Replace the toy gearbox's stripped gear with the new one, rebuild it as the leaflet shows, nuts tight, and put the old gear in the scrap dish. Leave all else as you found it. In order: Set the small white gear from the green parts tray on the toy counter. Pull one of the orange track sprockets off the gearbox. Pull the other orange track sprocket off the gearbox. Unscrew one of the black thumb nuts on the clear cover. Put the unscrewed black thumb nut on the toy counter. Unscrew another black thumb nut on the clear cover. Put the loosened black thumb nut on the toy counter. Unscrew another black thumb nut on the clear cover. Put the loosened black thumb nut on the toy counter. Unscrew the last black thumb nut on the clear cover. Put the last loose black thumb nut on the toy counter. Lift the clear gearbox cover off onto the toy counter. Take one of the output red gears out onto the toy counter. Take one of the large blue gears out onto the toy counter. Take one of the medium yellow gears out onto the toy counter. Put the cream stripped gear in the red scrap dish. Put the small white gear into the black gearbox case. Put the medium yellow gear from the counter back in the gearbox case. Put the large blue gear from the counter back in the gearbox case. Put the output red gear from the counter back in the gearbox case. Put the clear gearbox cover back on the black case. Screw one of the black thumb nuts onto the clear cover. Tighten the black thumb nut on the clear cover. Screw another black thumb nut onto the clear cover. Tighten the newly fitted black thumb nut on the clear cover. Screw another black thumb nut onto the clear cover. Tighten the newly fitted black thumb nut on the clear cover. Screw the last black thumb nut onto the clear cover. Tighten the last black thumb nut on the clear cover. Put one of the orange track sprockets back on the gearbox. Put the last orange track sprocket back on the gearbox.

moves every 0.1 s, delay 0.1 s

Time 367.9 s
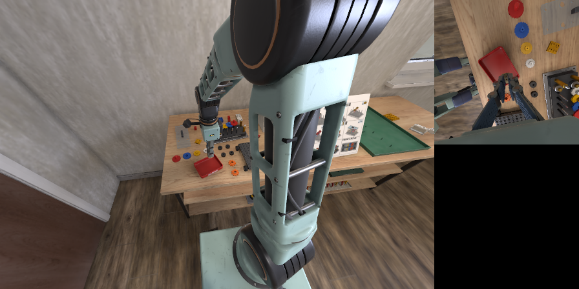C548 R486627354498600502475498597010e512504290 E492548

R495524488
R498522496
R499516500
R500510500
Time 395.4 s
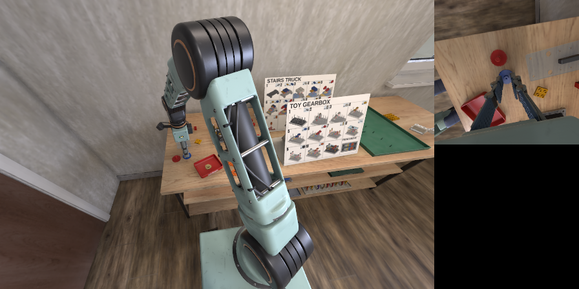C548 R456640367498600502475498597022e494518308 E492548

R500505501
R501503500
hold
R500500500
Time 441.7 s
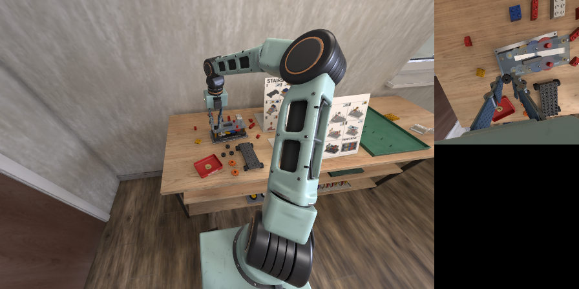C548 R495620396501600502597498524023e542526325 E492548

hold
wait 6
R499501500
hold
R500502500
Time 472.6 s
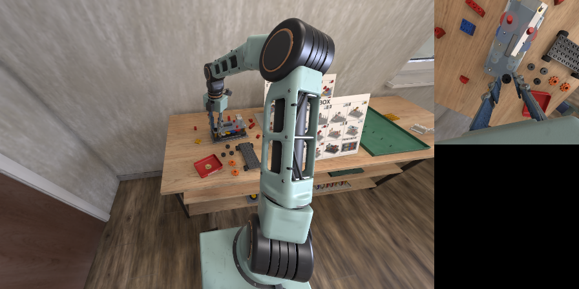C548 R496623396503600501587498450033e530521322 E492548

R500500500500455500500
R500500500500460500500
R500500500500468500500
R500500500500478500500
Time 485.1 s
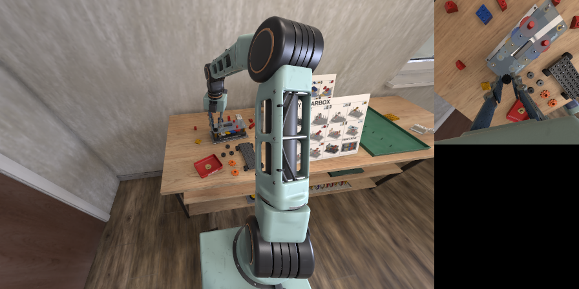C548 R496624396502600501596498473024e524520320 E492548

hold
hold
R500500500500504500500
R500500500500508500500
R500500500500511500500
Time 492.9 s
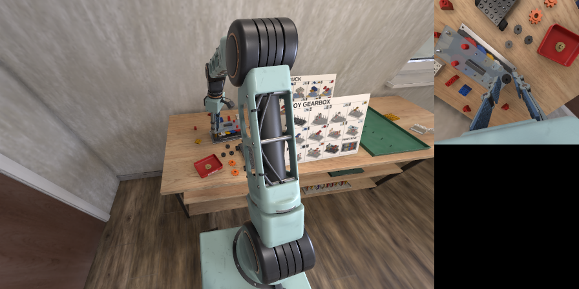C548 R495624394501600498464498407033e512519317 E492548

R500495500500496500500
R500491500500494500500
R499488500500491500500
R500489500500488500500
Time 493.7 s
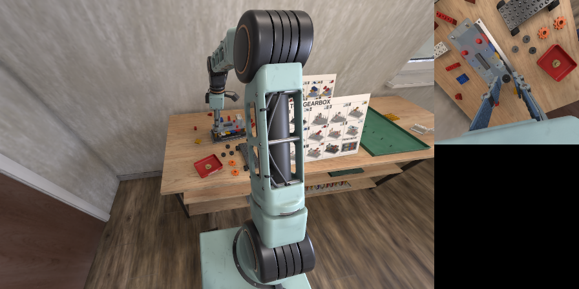C548 R499618393501600498495498400033e516516315 E492548

R526499476500484500500
R525504471500487500500
R522511469499490499500
R518517469499492499500
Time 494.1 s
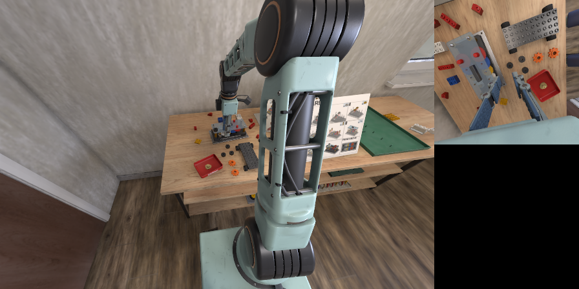C548 R510619382502600499517499401033e522510306 E492548

R515522471500495500500
R512526476500497500500
R508528483499498500500
R504527491499498500500
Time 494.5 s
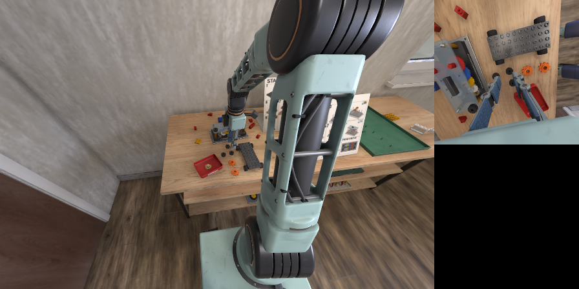C548 R516629370502600499525499403033e524507301 E492548

R501523497
R500517500
R500510500
R500506500
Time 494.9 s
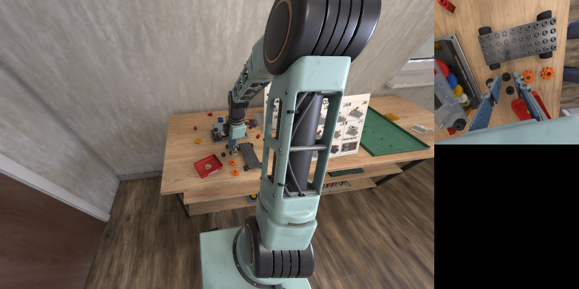C548 R517638369502600499526498403033e525510305 E492548

R500504500
R500504500
R499505500
R499504501
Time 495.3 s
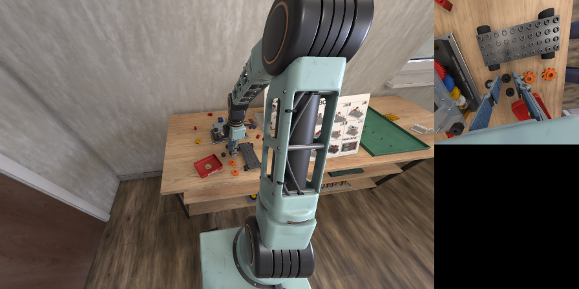C548 R517640369502600499526498403033e524510307 E492548

R500503501
hold
hold
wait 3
R500500500500500500477
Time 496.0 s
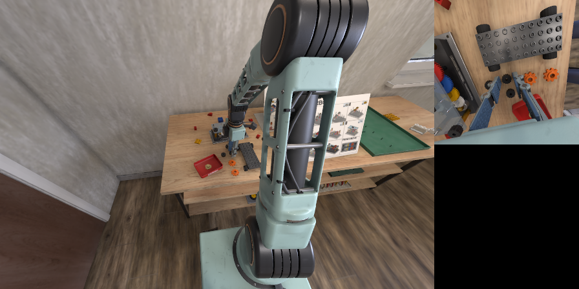C548 R517641369502600499526498403033e524511308 E492548

hold
hold
hold
hold
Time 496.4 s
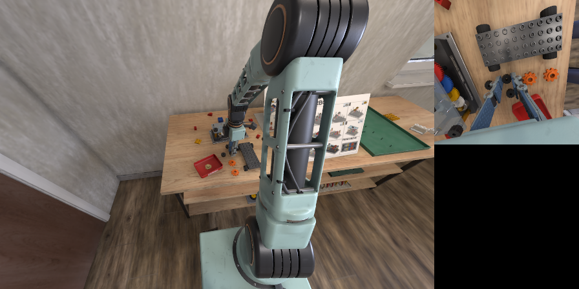C548 R517641369502600499526498403024e524511308 E492548

hold
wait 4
R500496500
R500492500
R500486500
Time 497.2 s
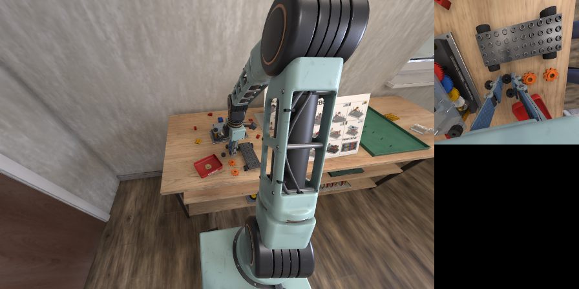C548 R517641369502600499526498403023e524511307 E492548

R500480500
R502473502500497500500
R503470505500494500500
R504473509499489500500
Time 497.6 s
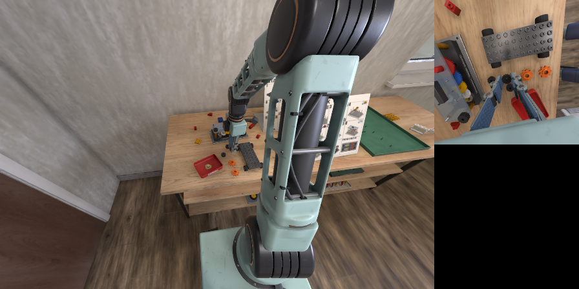C548 R517632369502600499528499404023e525508302 E492548

R505479512499485500500
R505484514500483500500
R505487514500483500500
R505490515500483500500
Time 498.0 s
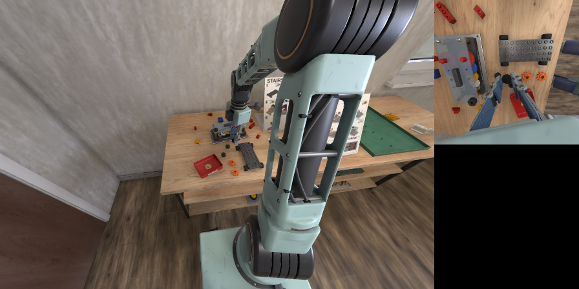C548 R519622375502600499547498412023e527507301 E492548

R506492515500483500500
R506494515500483500500e501504508
R506495517501483500500
R506497519501483500500
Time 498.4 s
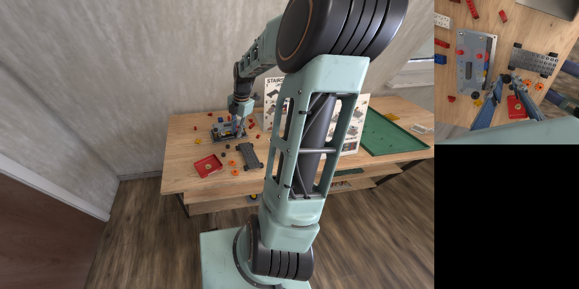C548 R522618381502600499568498427023e528509304 E492548

R507498519500484500500
R507498521500484500500
R507499523501483500500
R509500525501483500500
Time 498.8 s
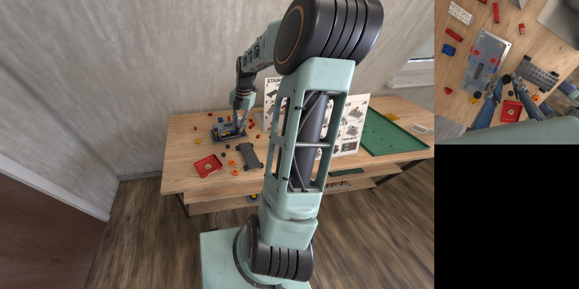C548 R524617390502600500585498447023e530513310 E492548

R509499527501483500500
R509499528501483500500
R509499528500484500500
R508499528500485500500
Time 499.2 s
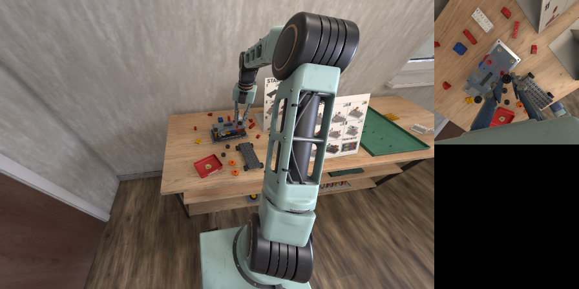C548 R528616402502600501596498472023e534519319 E492548

R508500529501485499500
R507501524501487500500
R505501519501490500500e510517515
R504500513501494500500e512513510
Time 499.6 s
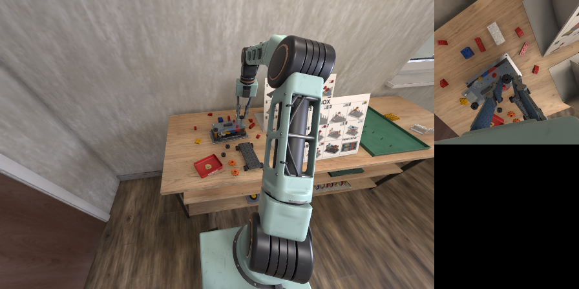C548 R531616414502600501600498493023e536528328 E492548

R503500508500496500500e511509506
R501501503
R500503501
R500505500
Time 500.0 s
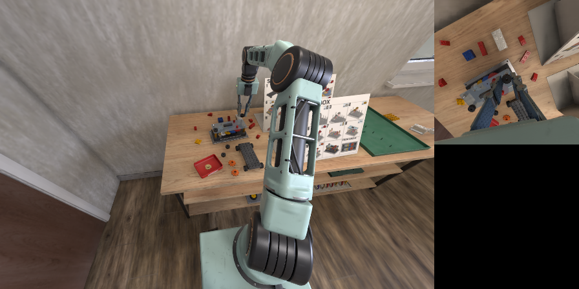C548 R533617418502600501600498500024e541533331 E492548

R500507500
R500507500
R500506500
R500505500
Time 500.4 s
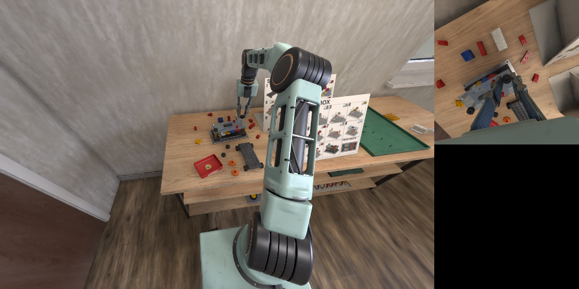C548 R533619418502600501600498500023e541533332 E492548

R500504501
hold
hold
hold
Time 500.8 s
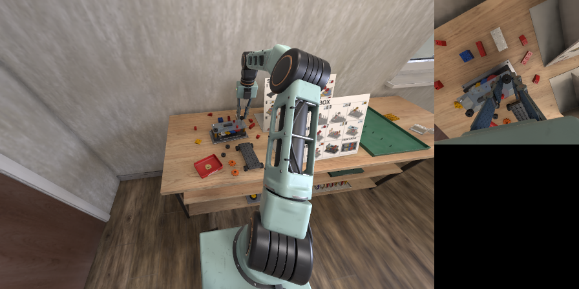C548 R533621419502600501600498500023e541534332 E492548

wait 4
R500501500
R500502500
R500502500
hold
hold
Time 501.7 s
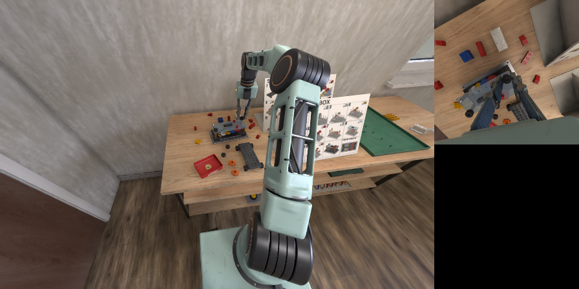C548 R533621419502600501600498500023e541534332 E492548

hold
hold
R501500500
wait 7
R500500501
R501501501
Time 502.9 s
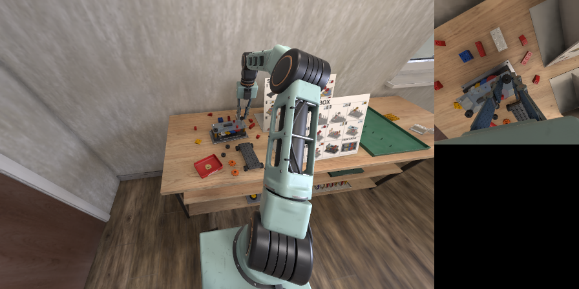C548 R533622419502600501600498500023e541534332 E492548

hold
R501502500
R500502500
R500502500
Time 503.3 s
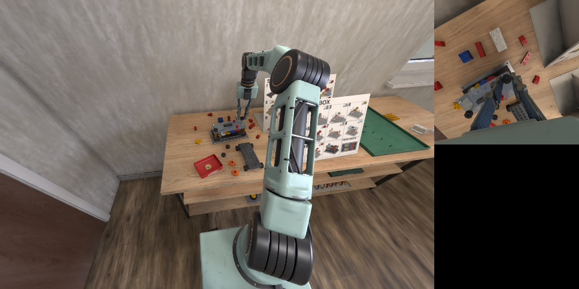C548 R533622419502600501600498500023e541534333 E492548

R500502500
hold
hold
hold
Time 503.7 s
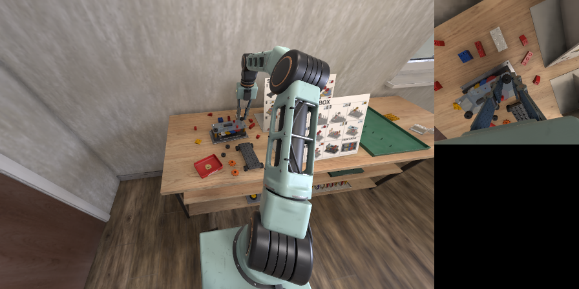C548 R533623419502600501600498500024e541535333 E492548

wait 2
R501500500501505500500
R501500500501511500500
R501500500500520499500
R501500500500529499500
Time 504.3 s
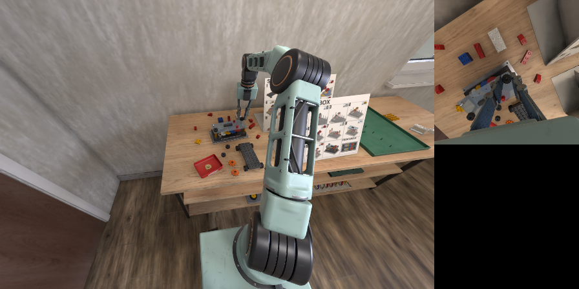C548 R533623419502600502600499492024e541534332 E492548

R501500500500538500500
R501500500500544500500
R501500500500548499500
R500500500500549499500
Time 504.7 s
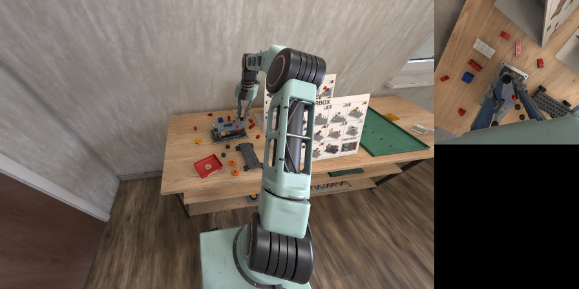C548 R534623418502600501581499442024e538533332 E492548

R500500500500549500500
R500500501500548500500
R500500501499550500500
R500500501500549500500
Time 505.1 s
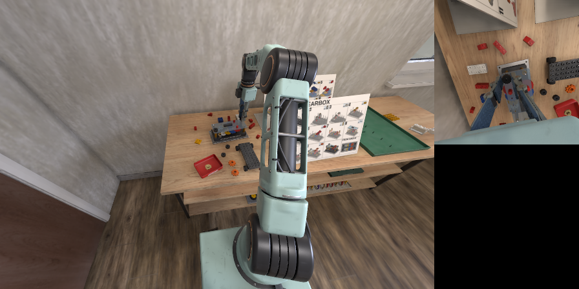C548 R533623417502600499520499402024e533532333 E492548

R500500501500548499500
R500500501500548499500
R500500501500549500500
R500500501500548500500
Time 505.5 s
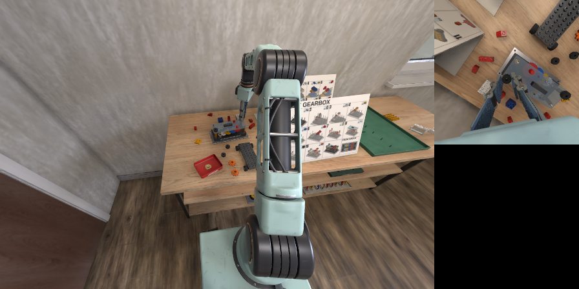C548 R533623417501600498448498415024e529532333 E492548

R500501501500549500500
R500501501500548500500
R500501501500549500500
R500501501500550500500
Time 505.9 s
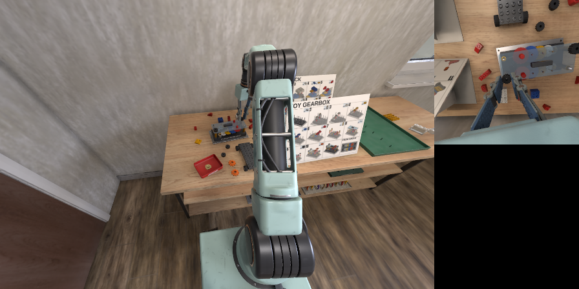C548 R532623417499600498404498472024e524533333 E492548

R500501501500549500500
R500501501500548500500
R500501501500549500500
R500501501500548500500
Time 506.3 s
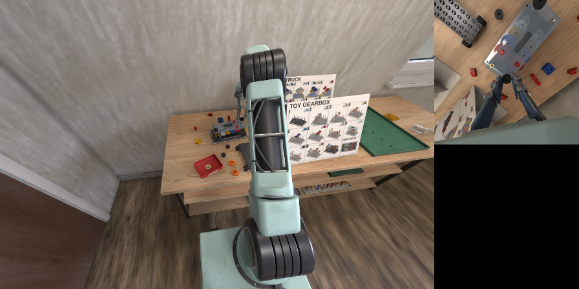C548 R531623417497600499411498546023e520533334 E492548

R501501501500549500500
R501501501500549500500
R501501501500549499500
R501501501500549499500
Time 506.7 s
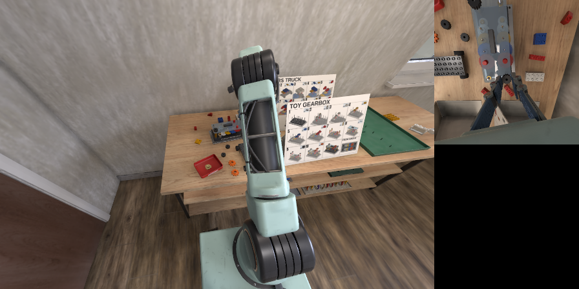C548 R531623418497600501466498594024e516535334 E492548

R501501501500549499500
R501501501500548499500e486506501
R501501500500548500500
R501502500500549499500
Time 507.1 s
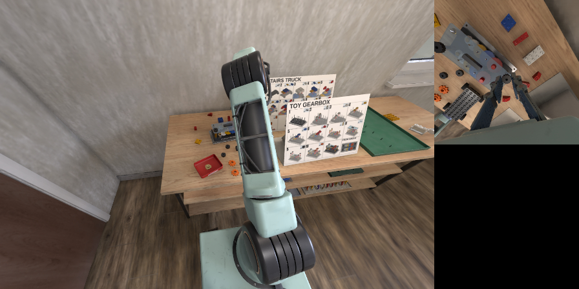C548 R531623419499600502539498592023e511536334 E492548

R501501500500548499500
R501501500500546500500
R501501500500541500500
R500501500499533500500
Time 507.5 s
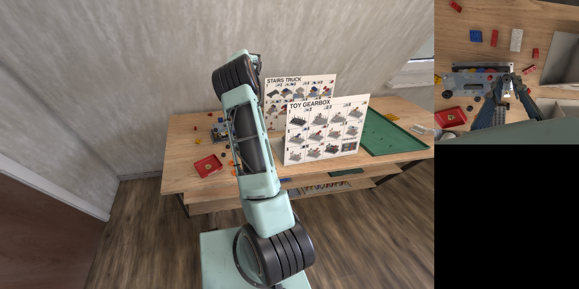C548 R532623419501600503591498542024e507538335 E492548

R500501500499523500500
R500501500500514500500
R500501500500507500500
hold
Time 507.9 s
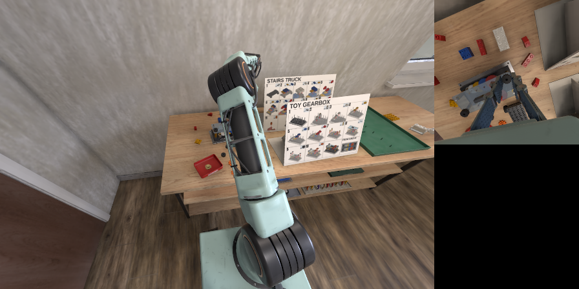C548 R533623419501600502600498506023e505540335 E492548

hold
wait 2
R500501500500500500514
R500501500500500500509
hold
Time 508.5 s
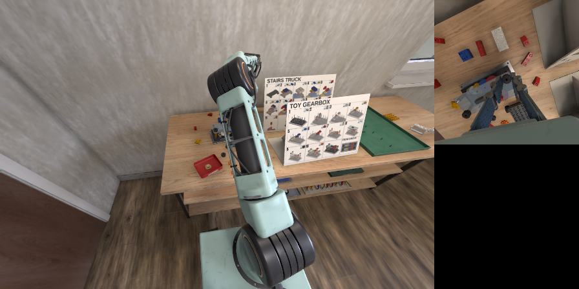C548 R533623419502600502600498504026e505540335 E492548

hold
hold
hold
R500500500500495500500
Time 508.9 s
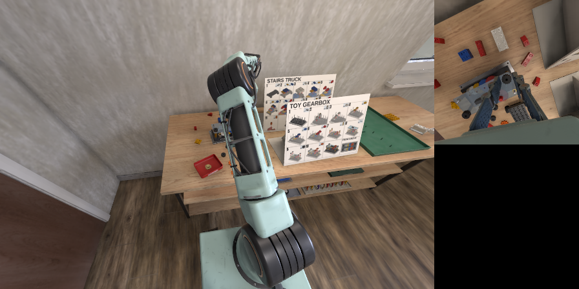C548 R533623419502600502600498504033e505540335 E492548

R500500500500489500500
R501500500500480500500
R500500500500472500500
R500500500500464500500
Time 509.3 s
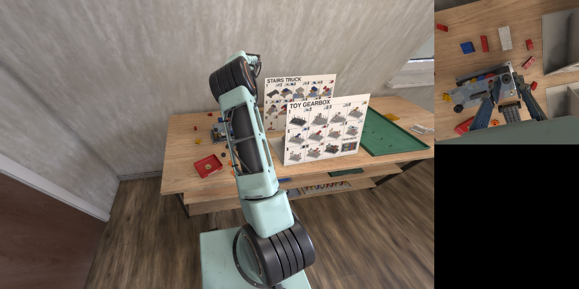C548 R533623419501600502596498527033e506539335 E492548

R500499500500457500500
R500500500500453500500
R500500500500453500500
R500500500500452500500e507497499
